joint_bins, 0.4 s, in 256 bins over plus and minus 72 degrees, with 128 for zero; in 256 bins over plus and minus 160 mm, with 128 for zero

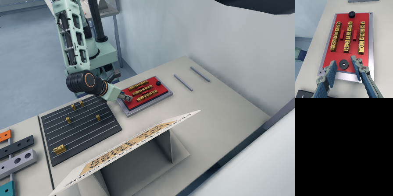R joints 8 34 -8 103 36 72 33, 448 38 58, -21 57 -79, 93 36 1, 42. Torso joints 313. Base. Camera 920 -140 618, -54 36 -76, 54 84 1

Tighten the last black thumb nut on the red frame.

110 125 134 120 90 125 105 78 128 128 128 128
